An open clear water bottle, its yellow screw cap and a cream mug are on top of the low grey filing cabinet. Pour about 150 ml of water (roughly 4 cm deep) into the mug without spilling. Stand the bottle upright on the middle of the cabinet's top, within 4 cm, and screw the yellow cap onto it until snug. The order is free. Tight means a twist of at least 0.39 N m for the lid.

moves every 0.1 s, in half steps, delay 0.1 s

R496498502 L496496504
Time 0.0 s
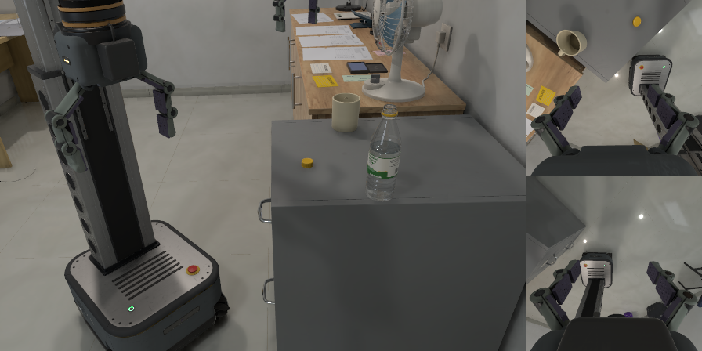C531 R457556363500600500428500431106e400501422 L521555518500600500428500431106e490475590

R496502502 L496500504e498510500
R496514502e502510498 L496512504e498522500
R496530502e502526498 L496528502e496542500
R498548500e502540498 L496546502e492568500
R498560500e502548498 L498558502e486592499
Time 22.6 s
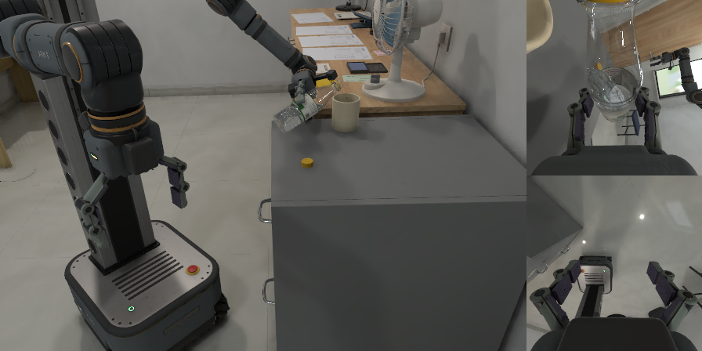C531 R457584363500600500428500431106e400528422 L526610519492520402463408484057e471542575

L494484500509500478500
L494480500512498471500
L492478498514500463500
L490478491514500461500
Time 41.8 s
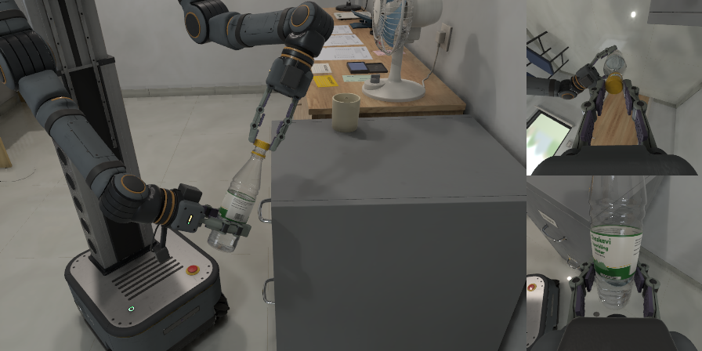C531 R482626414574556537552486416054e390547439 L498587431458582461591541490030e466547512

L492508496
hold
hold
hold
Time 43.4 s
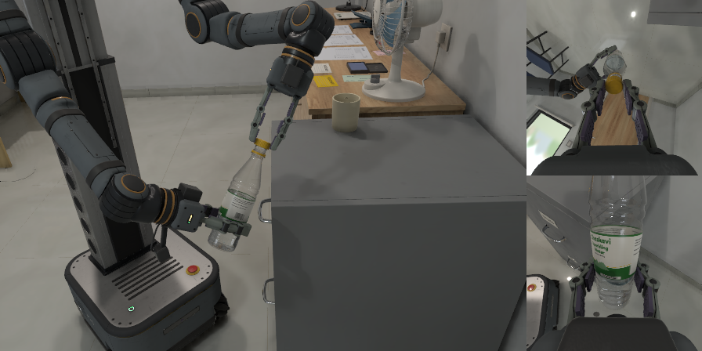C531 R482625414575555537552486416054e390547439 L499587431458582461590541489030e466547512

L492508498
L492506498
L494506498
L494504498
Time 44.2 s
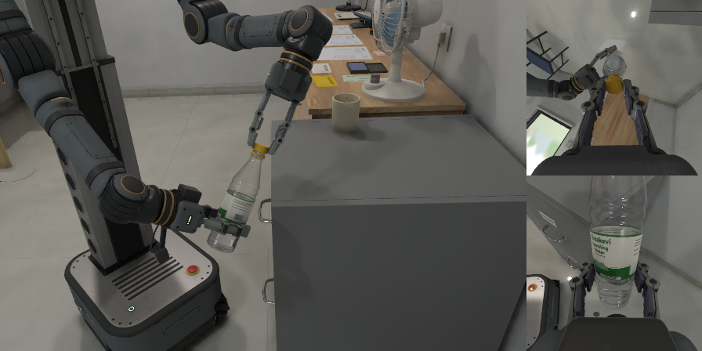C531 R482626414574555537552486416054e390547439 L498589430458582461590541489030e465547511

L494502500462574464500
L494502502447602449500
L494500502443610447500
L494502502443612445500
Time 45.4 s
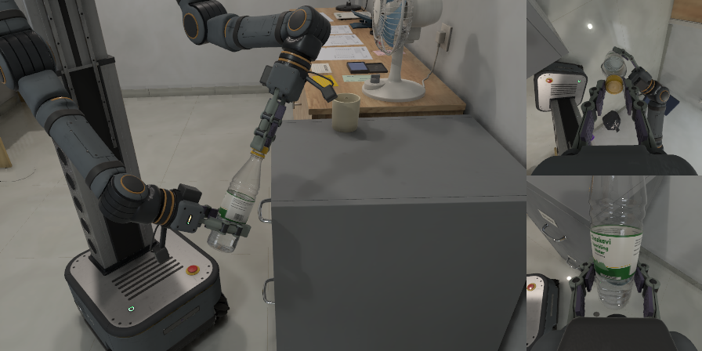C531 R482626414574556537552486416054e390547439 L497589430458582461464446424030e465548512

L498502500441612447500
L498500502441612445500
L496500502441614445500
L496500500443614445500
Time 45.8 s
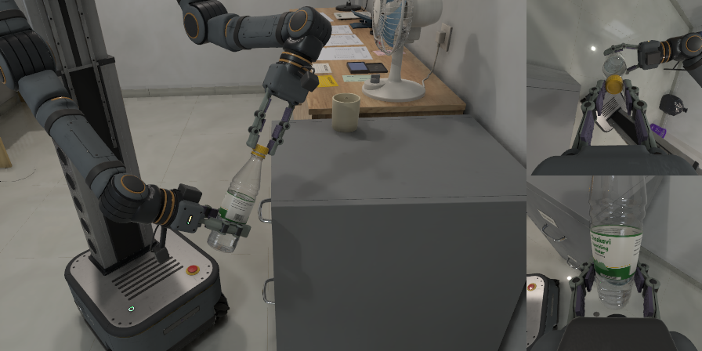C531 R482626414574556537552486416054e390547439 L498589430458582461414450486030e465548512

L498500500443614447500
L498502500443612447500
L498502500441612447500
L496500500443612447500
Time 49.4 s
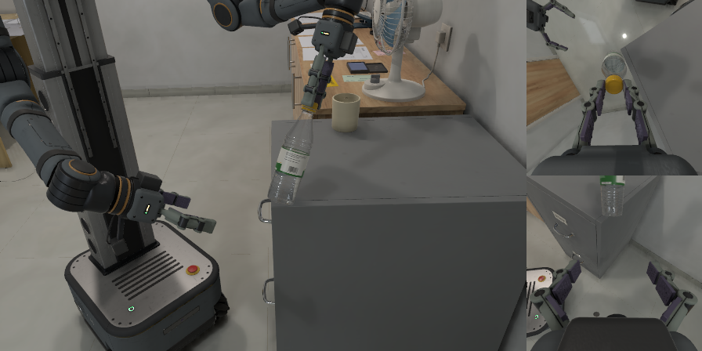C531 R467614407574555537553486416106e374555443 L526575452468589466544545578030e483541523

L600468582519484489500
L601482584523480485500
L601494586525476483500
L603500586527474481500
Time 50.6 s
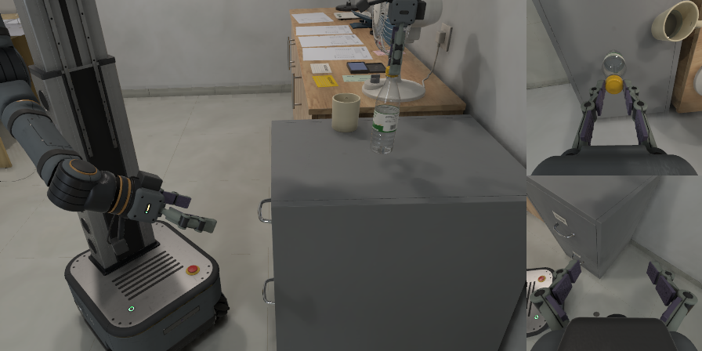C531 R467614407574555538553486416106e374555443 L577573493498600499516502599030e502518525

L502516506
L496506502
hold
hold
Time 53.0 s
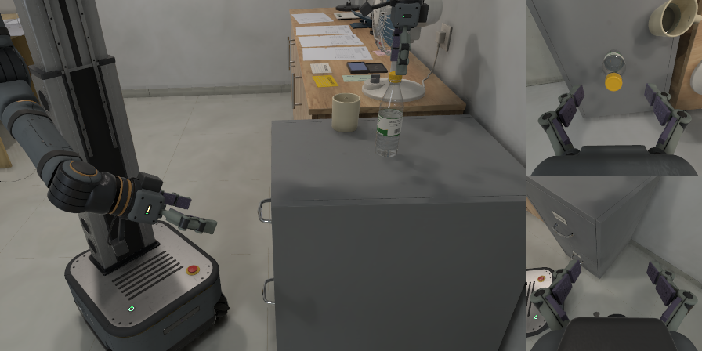C531 R467614407574555538553486416106e374554443 L579574494500600500515500599105e502517525

L496452502
L496470502
hold
L496494500
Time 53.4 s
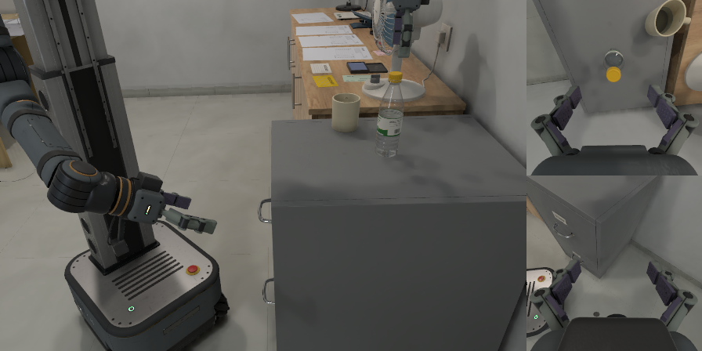C531 R467614407574555538553486416106e374554443 L579565494500600500515500599106e503515525

hold
hold
hold
hold
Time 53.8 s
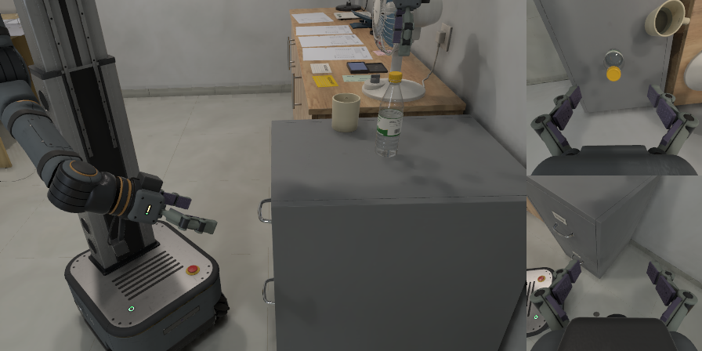C531 R467614407574555538553486416106e374554443 L579565494500600500515500599106e503515525

L492496500
hold
hold
hold
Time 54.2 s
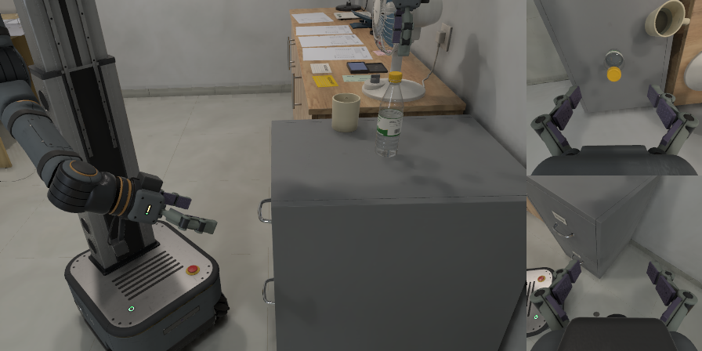C531 R467614407574555538553486416106e374554443 L578565494500600500515500599106e503516525

hold
hold
hold
hold
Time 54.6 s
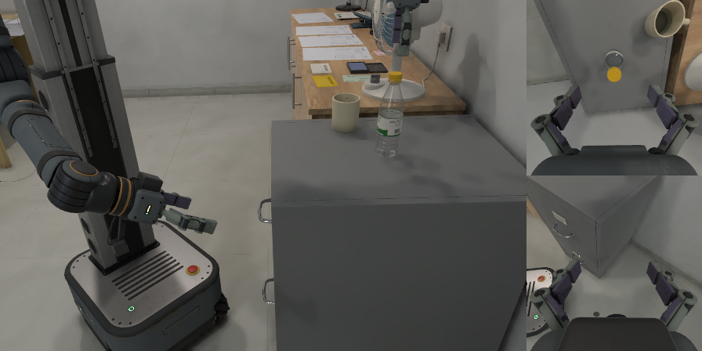C531 R467614407574555538553486416106e374554443 L578565494500600500515500599106e503516526

hold
hold
hold
hold
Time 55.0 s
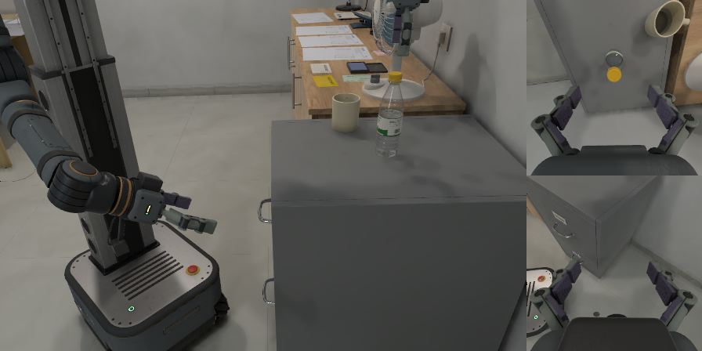C531 R467614407574555538553486416106e374554443 L578565494500600500515500599106e503516526

hold
hold
hold
hold
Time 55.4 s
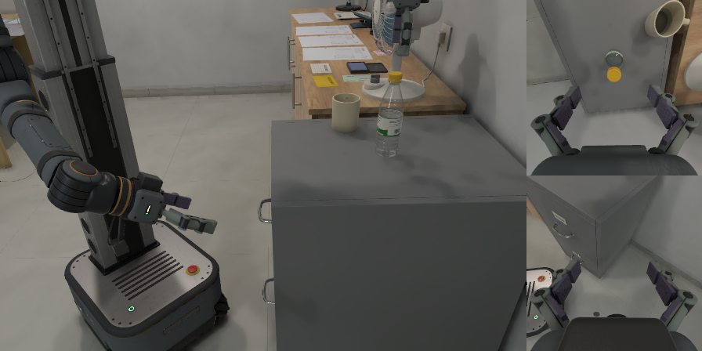C531 R467614407574555538553486416106e374554443 L578565494500600500515500599106e503516526

hold
hold
hold
hold
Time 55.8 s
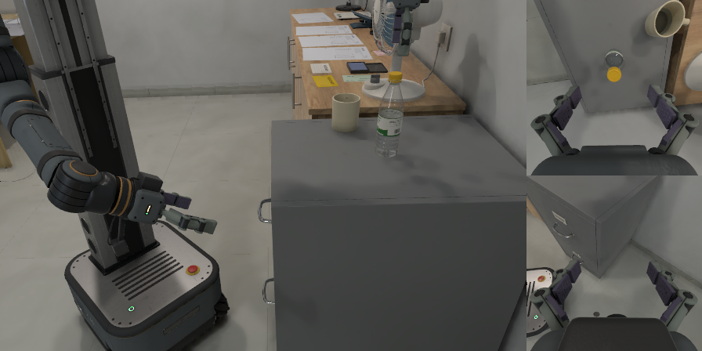C531 R467614407574555538553486416106e374554443 L578565494500600500515500599106e503516526

done
